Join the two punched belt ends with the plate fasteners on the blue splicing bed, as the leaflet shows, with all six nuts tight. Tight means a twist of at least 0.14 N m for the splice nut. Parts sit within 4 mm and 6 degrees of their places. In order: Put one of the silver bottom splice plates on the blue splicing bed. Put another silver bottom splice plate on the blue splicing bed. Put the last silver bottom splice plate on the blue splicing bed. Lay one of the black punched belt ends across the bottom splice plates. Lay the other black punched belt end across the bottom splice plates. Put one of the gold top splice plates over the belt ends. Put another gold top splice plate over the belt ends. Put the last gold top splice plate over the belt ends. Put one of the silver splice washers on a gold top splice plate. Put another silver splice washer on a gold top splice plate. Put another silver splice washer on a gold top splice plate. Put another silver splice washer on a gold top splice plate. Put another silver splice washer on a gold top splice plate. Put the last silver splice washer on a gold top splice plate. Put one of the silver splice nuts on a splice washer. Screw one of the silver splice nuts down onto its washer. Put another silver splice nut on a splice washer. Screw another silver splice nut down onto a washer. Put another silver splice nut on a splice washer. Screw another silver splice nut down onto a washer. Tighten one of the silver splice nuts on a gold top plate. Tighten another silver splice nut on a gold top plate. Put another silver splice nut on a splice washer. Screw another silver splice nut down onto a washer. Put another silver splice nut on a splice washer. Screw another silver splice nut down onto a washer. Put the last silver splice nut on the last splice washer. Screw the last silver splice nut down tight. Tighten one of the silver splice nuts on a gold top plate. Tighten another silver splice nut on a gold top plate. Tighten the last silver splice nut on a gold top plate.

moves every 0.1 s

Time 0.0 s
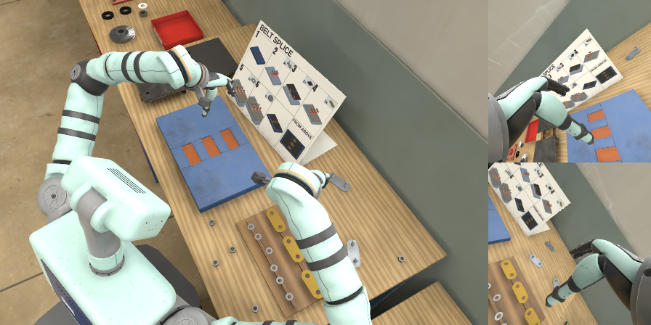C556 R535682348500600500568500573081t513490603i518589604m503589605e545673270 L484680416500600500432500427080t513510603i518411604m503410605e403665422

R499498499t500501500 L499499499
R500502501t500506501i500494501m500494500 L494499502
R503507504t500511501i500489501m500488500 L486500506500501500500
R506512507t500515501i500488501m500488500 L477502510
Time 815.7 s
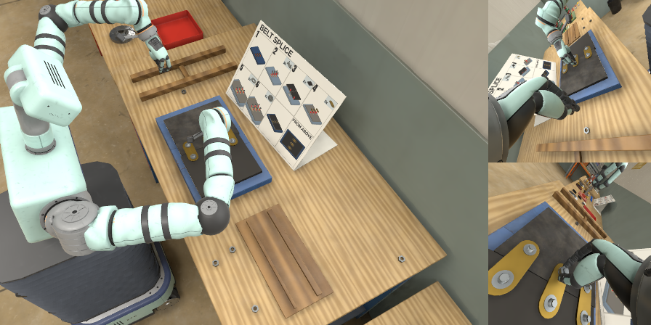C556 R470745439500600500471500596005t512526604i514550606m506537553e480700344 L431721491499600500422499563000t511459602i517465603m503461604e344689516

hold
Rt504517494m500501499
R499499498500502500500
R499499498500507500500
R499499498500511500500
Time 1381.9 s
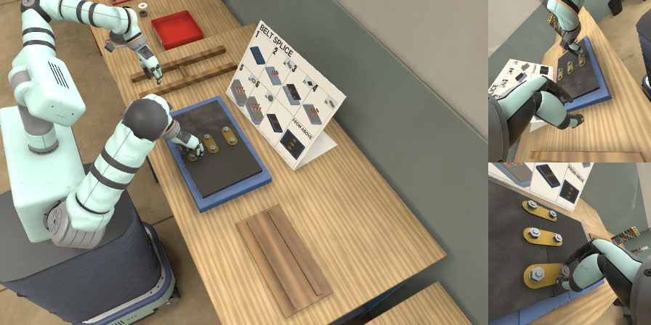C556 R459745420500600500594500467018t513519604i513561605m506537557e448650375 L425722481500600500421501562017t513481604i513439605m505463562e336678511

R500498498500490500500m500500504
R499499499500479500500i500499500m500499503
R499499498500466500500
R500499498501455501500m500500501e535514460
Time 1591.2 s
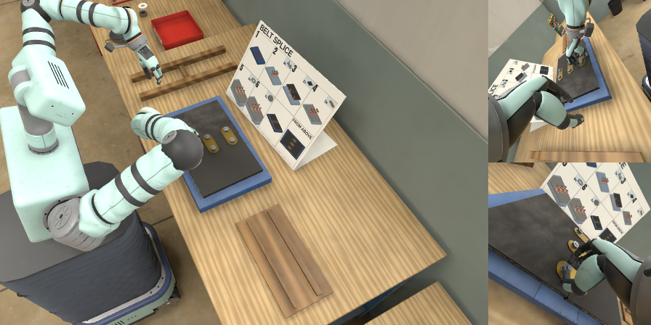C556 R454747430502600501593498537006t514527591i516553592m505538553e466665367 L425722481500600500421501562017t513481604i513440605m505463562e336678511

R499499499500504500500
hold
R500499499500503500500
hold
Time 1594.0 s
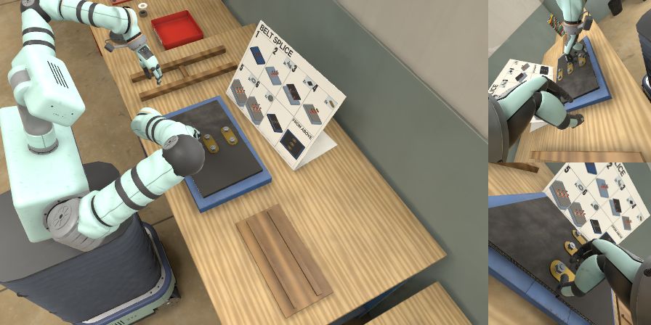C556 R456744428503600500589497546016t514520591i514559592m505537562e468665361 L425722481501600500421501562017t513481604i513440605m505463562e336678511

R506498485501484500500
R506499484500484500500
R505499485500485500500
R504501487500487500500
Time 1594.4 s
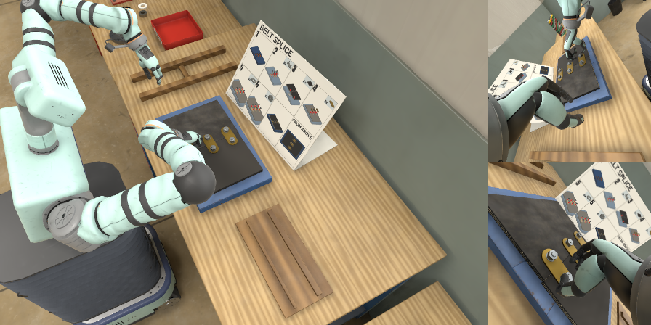C556 R458744422503600502575497566016t514520591i514559592m505537562e474669347 L425722481501600500421501562017t513481604i513440605m505463562e336678511

R503503490500489500500
R502504494500493501500
R501504496
R500502498
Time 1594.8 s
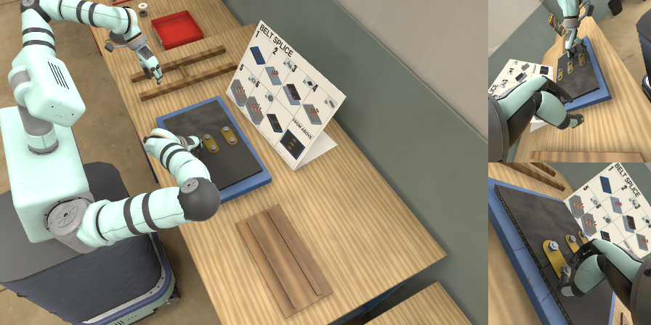C556 R459746419502600502568497574016t514520591i514559592m505537562e476673340 L425722481500600500421501562017t513481604i513440605m505463562e336678511

hold
hold
hold
hold
R500500498
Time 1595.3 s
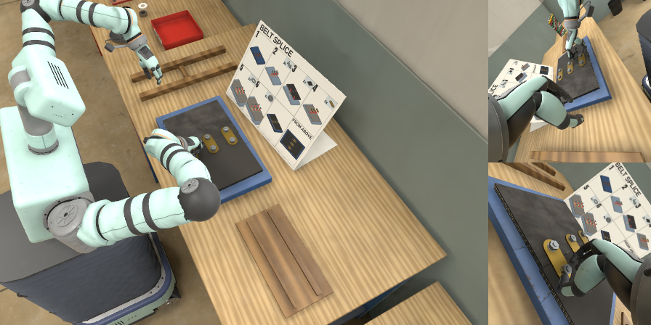C556 R460747419502600502568498574016t514520591i514559592m505537562e476673341 L425722481500600500421501562017t513481604i513440605m505463562e336678511

hold
R500501498
R500501498
hold
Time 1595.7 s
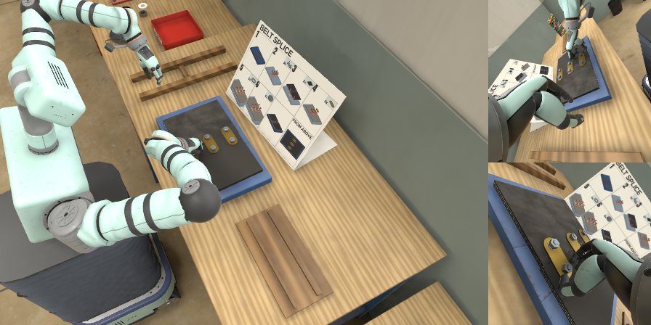C556 R460748419502600502568498574016t514520591i514559592m505537562e476674340 L425722481500600500421501562017t513481604i513440605m505463562e336678511

R499499499
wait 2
Rt501503500i501497500
Rt501505500i501495500
Ri501495500
Ri500495500
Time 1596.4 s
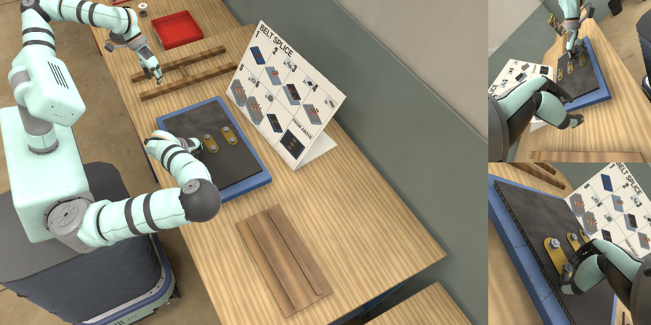C556 R460748419502600502568498574010t515524591i515555592m505537562e476674340 L425722481500600500421501562017t513481604i513440605m505463562e336678511

Ri500495500
Rt500501499i500500499
Rt500502499
Rt500503500
Rt500503500
Rt500503500
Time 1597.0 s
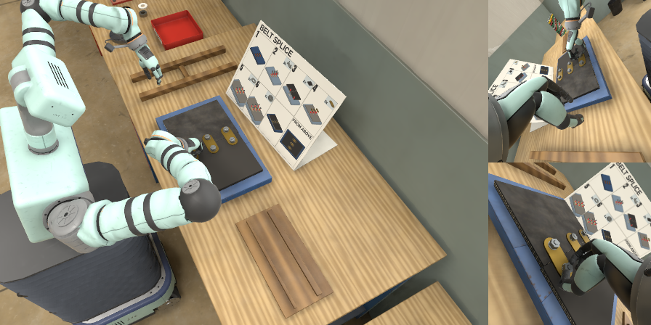C556 R460748419502600502568498574005t515528590i515554591m505537562e476674340 L425722481500600500421501562017t513481604i513440605m505463562e336678511

Rt500501499i500496499
Rt501507496i502490496m500500498
Rt502514492i503485492m500500497
Rt502515491i503485491
Rt502516491i503484491m500500497
Ri502484491
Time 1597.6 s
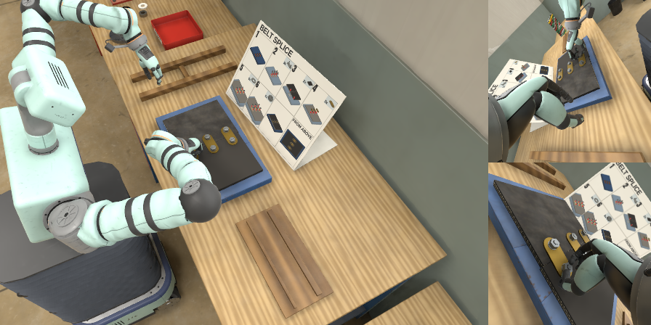C556 R460748419502600502568498574005t515528590i515553591m505537558e476674340 L425722481500600500421501562017t513481604i513440605m505463562e336678511

R499499499500502499500m500500497
R500499499500505499500
R500498499500507500500
R500498498500507500500m500500498
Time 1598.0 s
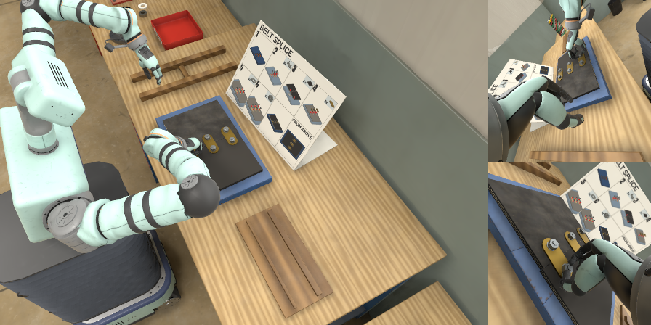C556 R460748419502600501573497568005t514528590i515553592m505537556e476673343 L425722481500600500421501562017t513481604i513440605m505463562e336678511

R500498498500506500500
R499499498500507500500
R499498498501507500500m500501498
R500498498501507500500
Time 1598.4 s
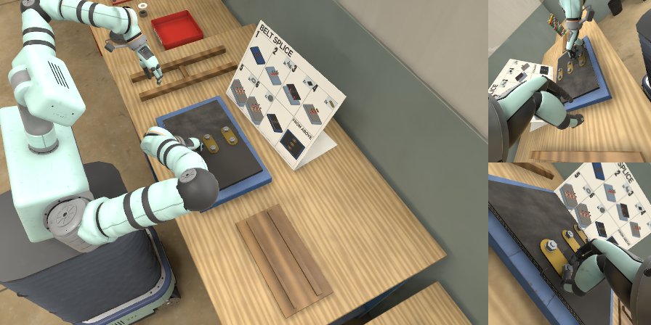C556 R460747419502600502579497562005t513528590i515553592m505537554e475672346 L425722481500600500421501562017t513481604i513440605m505463562e336678511

R500498498500507500500
R500498497500507500500
R500498498500507500500
R500498498500507500500
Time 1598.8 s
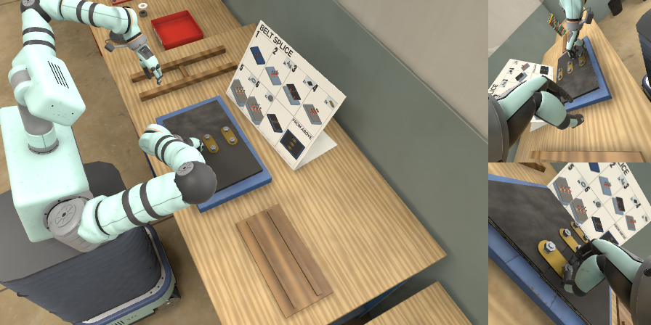C556 R460747419502600501585497553006t512527591i515553592m505538553e474670349 L425722481500600500421501562017t513481604i513440605m505463562e336678511

R500499497500507500500
R500499497500507500500
hold
Rt507517490
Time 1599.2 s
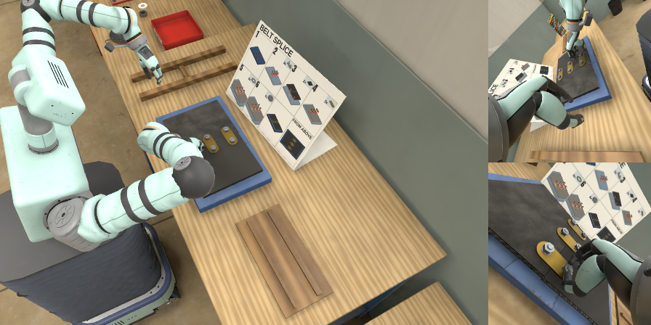C556 R460747419502600501588498547006t511527591i515553592m505538553e473669351 L425722481501600500421501562017t513481604i513440605m505463562e336678511

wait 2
Rt504509496i502491496
Rt499500500i500499500
Rt500499500i500501500
Rt499498500i499502500
Rt499497500i499503500
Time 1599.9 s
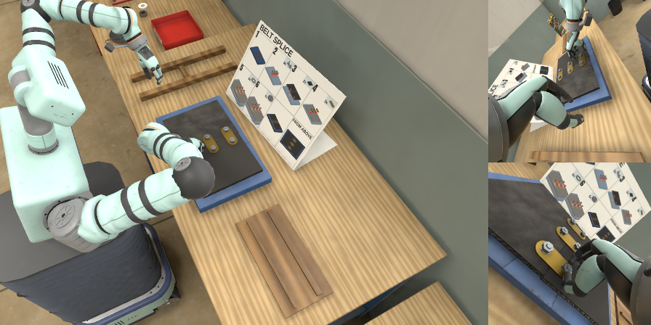C556 R460747419502600501588497547007t511526591i515554592m505538553e473669351 L425722481500600500421501562017t513481604i513440605m505463562e336678511

Rt499497500i499503500
Rt501495500i499505499m500499503
Rt503496500i500503499m500500505
Rm500500505
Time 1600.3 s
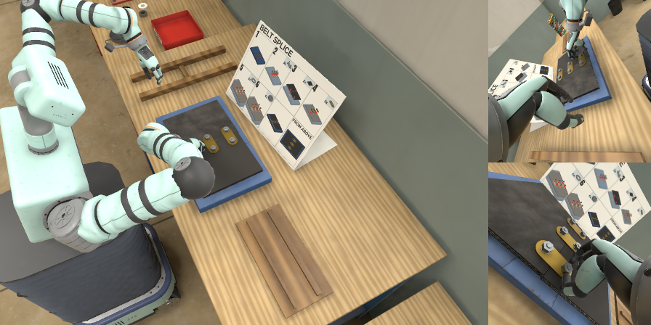C556 R460748419502600501588498547014t512522591i514559591m505537555e473669351 L425722481500600500421501562017t513481604i513440605m505463562e336678511

Rm500500505
Rt501499500m500499504
Rm500499504
hold
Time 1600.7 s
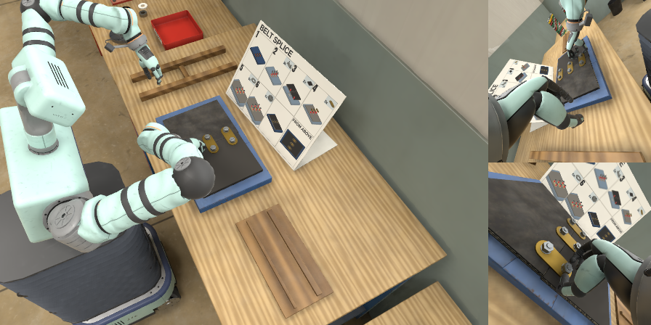C556 R460748419502600501588498547015t514520591i514559591m505536561e473669351 L425722481500600500421501562017t513481604i513440605m505463562e336678511

hold
R500498499500494500500
R500498499500488500500
R500498499501486500500
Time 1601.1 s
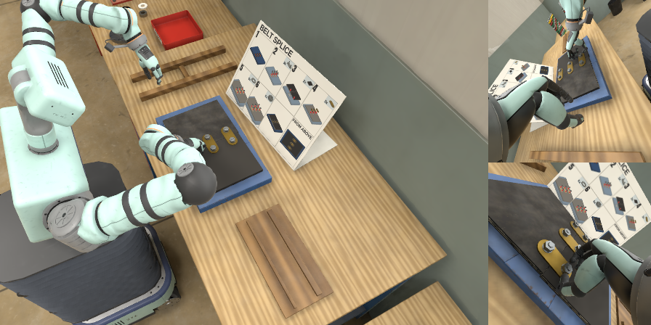C556 R460747419502600501582498557015t514520591i514559591m505536562e474670348 L425722481500600500421501562017t513481604i513440605m505463562e336678511

R500498499501486500500
R500498499500486500500
R500499499500487500500
R499499499501492500500
